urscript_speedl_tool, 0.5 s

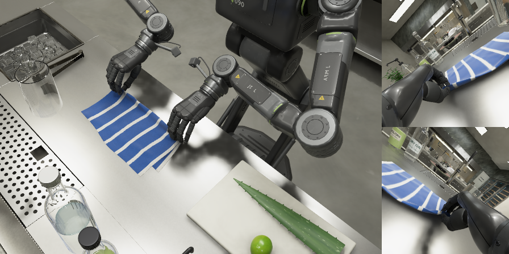R -209 831 819, -32 90 -31, -65 -44 -62, 0, tips 16 44 121, 21 57 124, 4 59 124, -13 56 122, -27 58 109. L -37 832 651, -32 90 -30, 65 44 62, 0, tips 16 -44 122, 21 -57 125, 4 -57 124, -12 -54 122, -28 -55 109. Camera 862, 0 78 63, 100 0 0

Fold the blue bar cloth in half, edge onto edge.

speedl(in_tool([0.000, 0.001, 0.004, 0.00, 0.00, 0.00]), a=5) # right
rq_move(254) # right
set_thumb([0.000, 0.000, 0.000]) # right
set_index([0.000, 0.000, 0.000]) # right
set_middle([0.000, 0.000, 0.000]) # right
set_ring([0.000, 0.000, 0.000]) # right
set_little([0.000, 0.000, 0.000]) # right
speedl(in_tool([0.001, 0.000, 0.000, 0.00, 0.00, 0.00]), a=5) # left
rq_move(255) # left
set_thumb([0.000, 0.000, 0.000]) # left
set_index([0.000, 0.000, 0.000]) # left
set_middle([0.000, 0.000, 0.000]) # left
set_ring([0.000, 0.000, 0.000]) # left
set_little([0.000, 0.000, 0.000]) # left
